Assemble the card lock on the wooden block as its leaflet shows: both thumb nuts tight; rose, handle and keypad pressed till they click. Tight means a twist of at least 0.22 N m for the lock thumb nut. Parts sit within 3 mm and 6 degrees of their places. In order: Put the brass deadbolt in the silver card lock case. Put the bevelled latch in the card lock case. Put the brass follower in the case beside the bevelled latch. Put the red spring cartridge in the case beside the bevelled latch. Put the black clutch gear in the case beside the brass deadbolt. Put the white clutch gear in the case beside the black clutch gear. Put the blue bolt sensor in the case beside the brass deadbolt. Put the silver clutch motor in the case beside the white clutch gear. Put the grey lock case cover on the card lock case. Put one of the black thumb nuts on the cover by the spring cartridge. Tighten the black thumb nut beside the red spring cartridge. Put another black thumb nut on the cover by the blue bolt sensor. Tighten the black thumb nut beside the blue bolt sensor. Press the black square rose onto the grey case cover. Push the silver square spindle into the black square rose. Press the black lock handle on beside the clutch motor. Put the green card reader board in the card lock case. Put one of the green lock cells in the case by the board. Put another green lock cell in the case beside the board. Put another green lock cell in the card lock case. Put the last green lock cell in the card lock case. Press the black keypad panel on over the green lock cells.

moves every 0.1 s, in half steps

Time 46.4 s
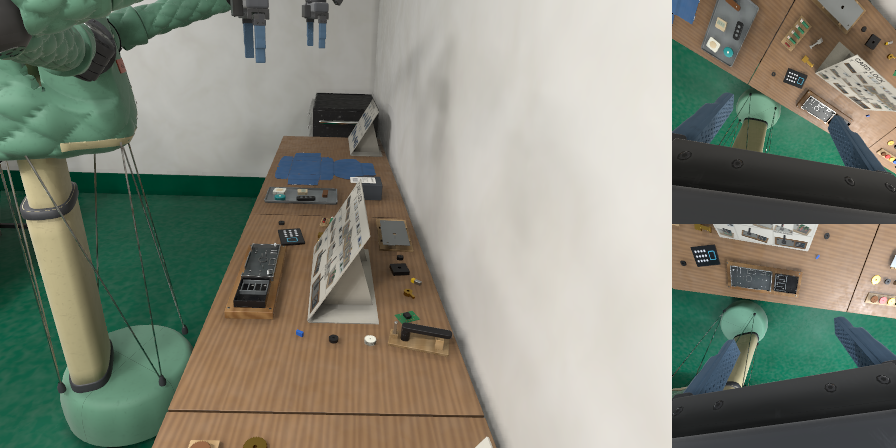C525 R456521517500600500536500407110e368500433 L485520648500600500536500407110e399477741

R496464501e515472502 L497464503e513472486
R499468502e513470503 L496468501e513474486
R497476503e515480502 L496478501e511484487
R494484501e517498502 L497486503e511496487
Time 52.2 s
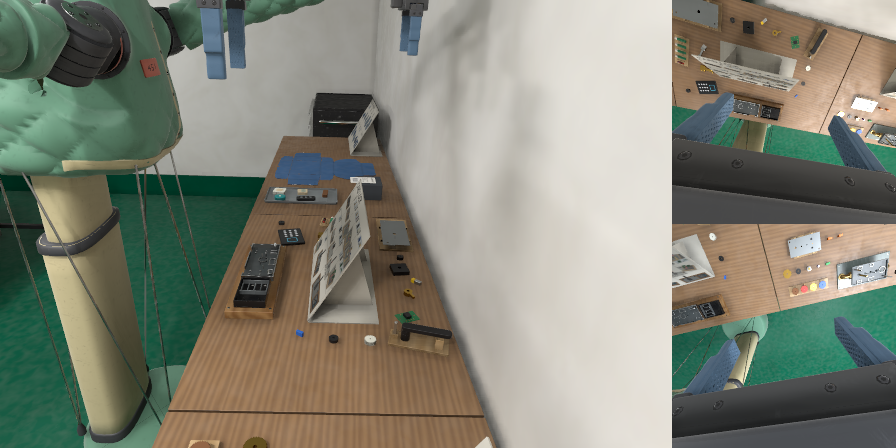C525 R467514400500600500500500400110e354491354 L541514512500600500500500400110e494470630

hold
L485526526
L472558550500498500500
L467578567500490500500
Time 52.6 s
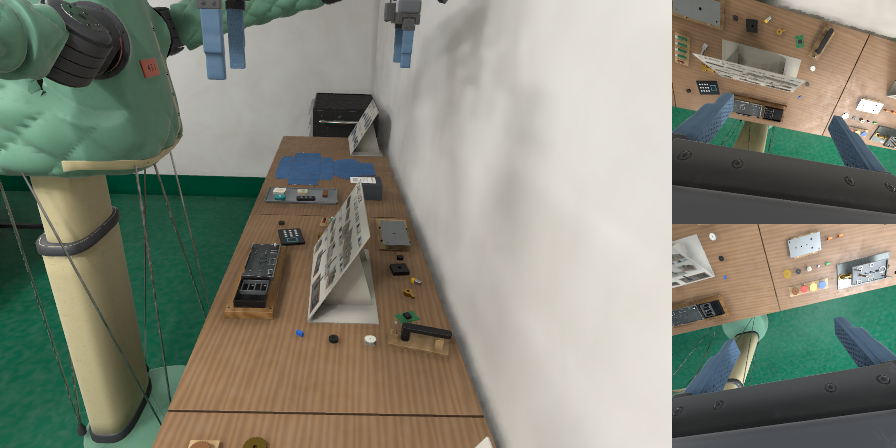C525 R467514400500600500500500400110e354491354 L538523518500600500502500400110e494473636

L463584574500482500500
L461590576500476500500e492540562
L458588571500472500500e491540557
L458588569500470502500e489542559
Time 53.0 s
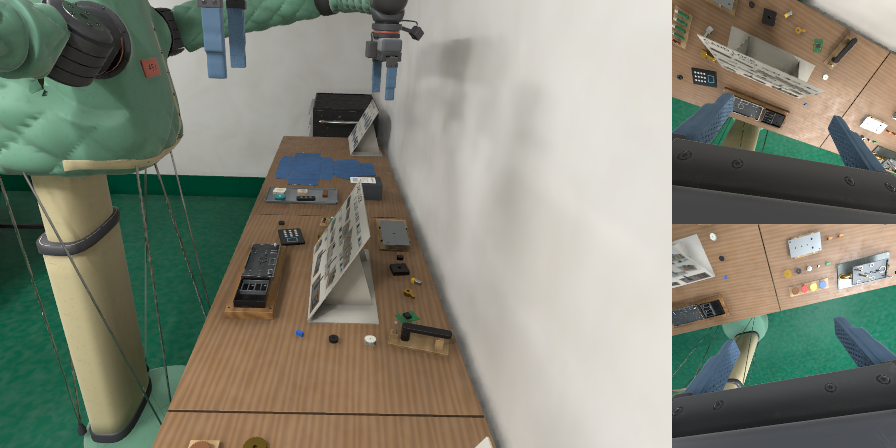C525 R467514401500600500500500400110e354491354 L530543534500600500521500402110e491481653

L458588569500472502460
L457590573500472500460
L457588573500472500460
L459586574500472500460
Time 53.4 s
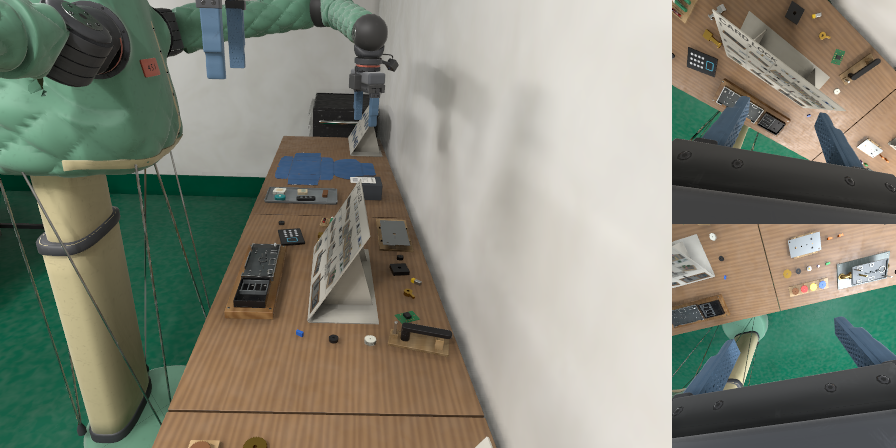C525 R467514400500600500500500400110e353491354 L521563550500600500541500409070e486490669

L457588575500470500460e478546553
L457588573500470502464e476544550
L458588571500472502500e474546548
L458592571500472500500e469548553
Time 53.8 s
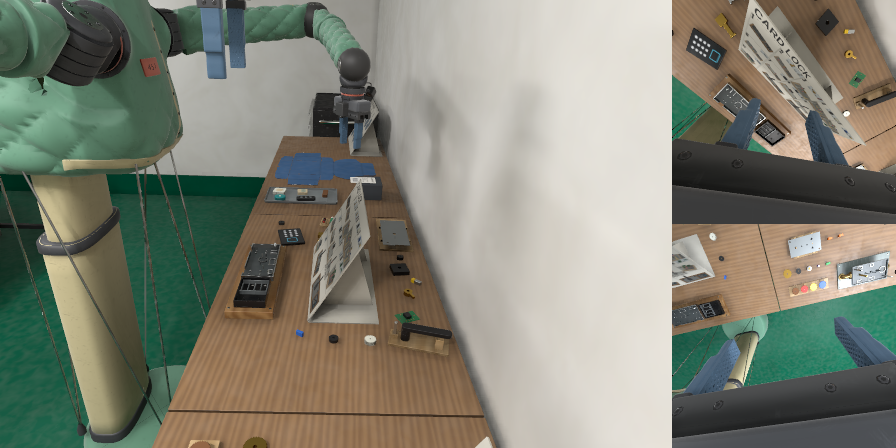C525 R467514400500600500500500400110e353491354 L513583565500600500561500420043e480500683

Re523518496 L458590571500472500500e470550547
L460590572500472500500e466552548
Re517510495 L460590570500472500500e463550546
L460594570500472500500e466550540
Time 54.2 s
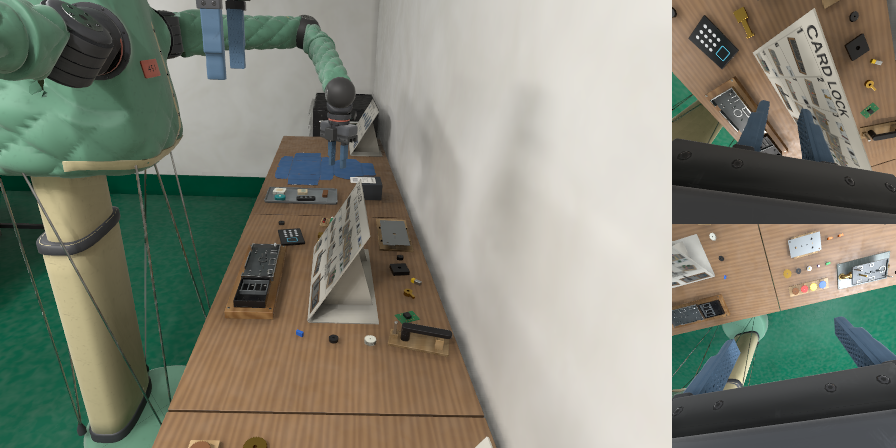C525 R467514400500600500500500400110e354492353 L506601579499600500574500433034e471510695

Re517504497 L462594570500470500500
L465596567500470500500
L467594565500472498500
L467598563500472500500
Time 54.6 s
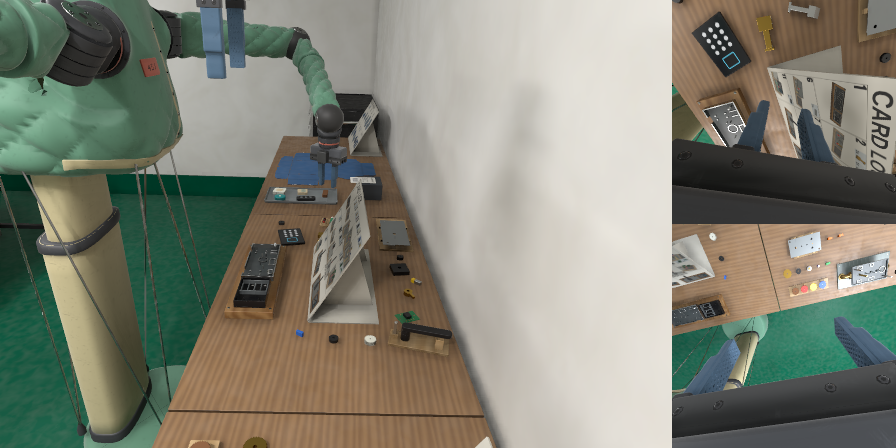C525 R467514400500600500500500400110e353491354 L497626595500600500589500454034e462521705

L472600562500472500500
L477602557500472498500e472550517
L481608555500470498500e477548512
L487610548500472500500e483556503
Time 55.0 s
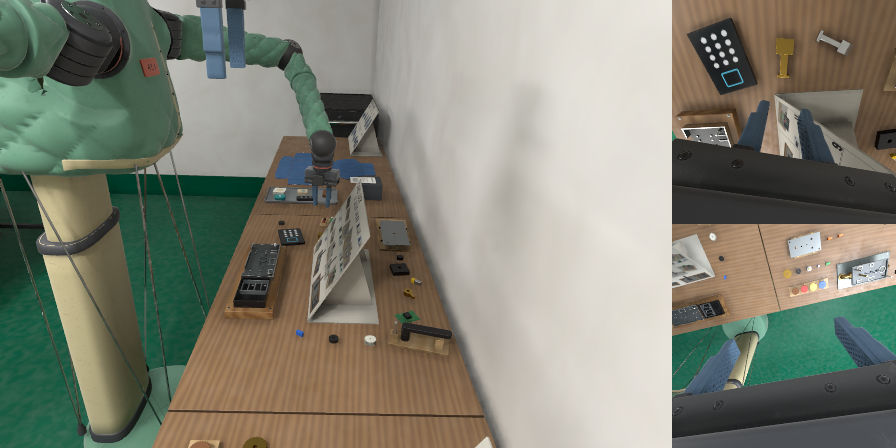C525 R467514400500600500500500400110e354491354 L493649607500600500597500474034e454532710

L494612544500472500500e489560496
L499608535500478500500e498556487
L503594525498488498500e508544481
L503578517498494498500e510538480
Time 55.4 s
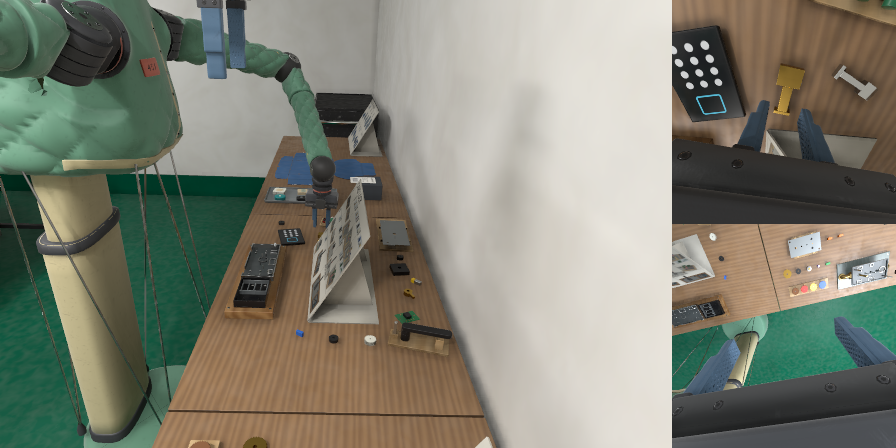C525 R467514400500600500500500400110e354491354 L494672614500600500599500488034e452543709

L504554509
L501526504
hold
hold
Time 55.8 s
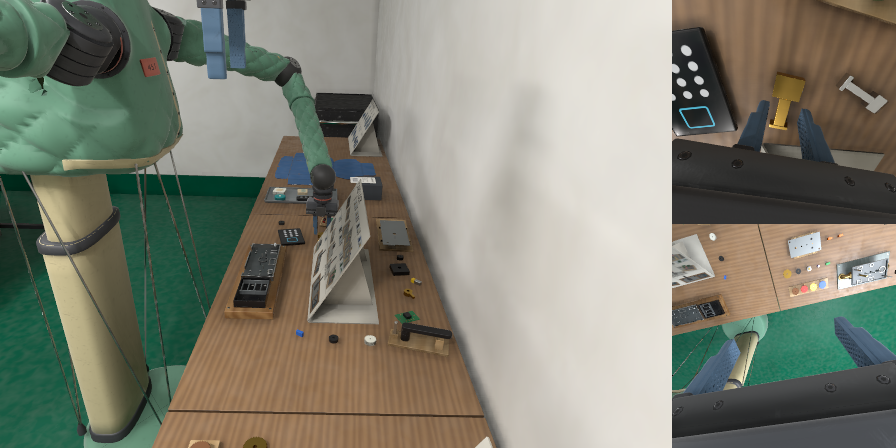C525 R467514400500600500500500400110e353491354 L494677614500600499599500488034e453547707

hold
hold
hold
L498496502
hold
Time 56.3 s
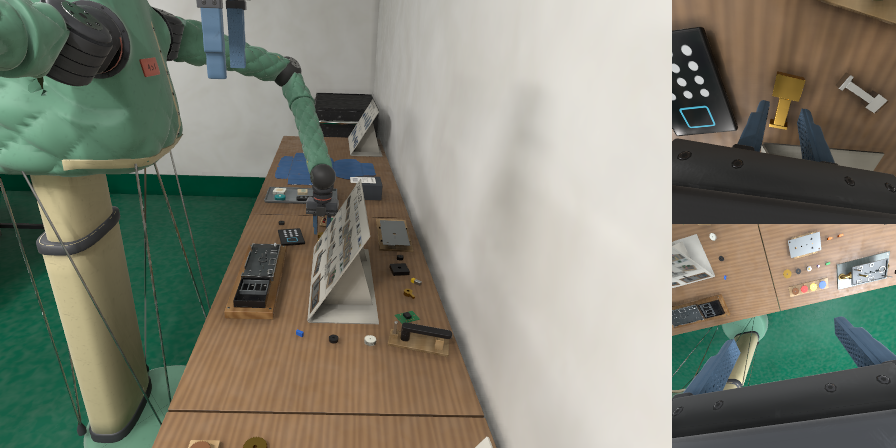C525 R467514400500600500500500400110e354491354 L494677614500600499599500488034e453547707

hold
hold
L498514502502500500500
L498528502
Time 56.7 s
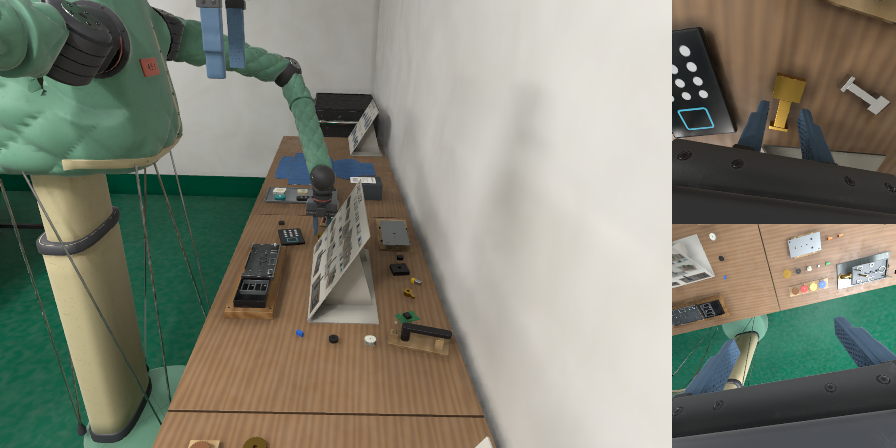C525 R467514400500600500500500400110e354491354 L494679614500600500599500488034e453548707

L498524500
hold
L500500502
L497498504500500500466
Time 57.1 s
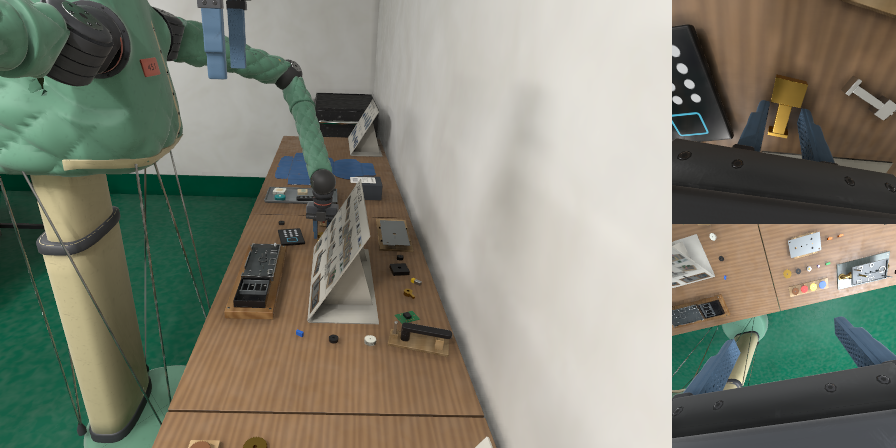C525 R467514400500600500500500400110e354491354 L494682614500600500599500488034e454550706

hold
hold
hold
hold
hold
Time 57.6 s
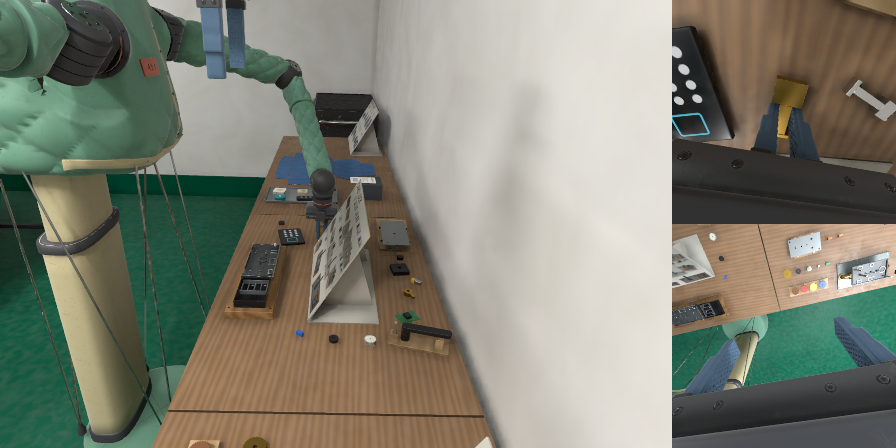C525 R467514400500600500500500400110e354491354 L494682614500600500599501488014e454550706

hold
hold
L498484502
L496468501500498500500
L487450502500486500500
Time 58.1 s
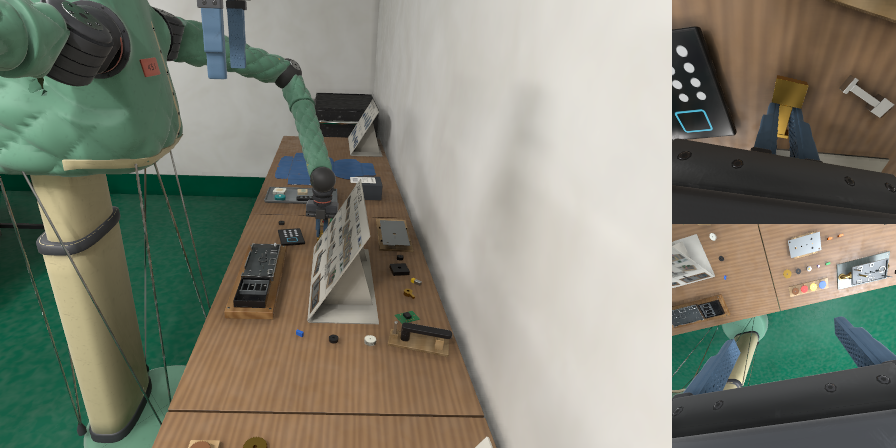C525 R467514400500600500500500400110e354491354 L494679614500600500599500489014e453548707

L472436497500474500500
L448432476500458500500e484488517
L430438452500444500500e490502508
L428454431500438500500e505526487
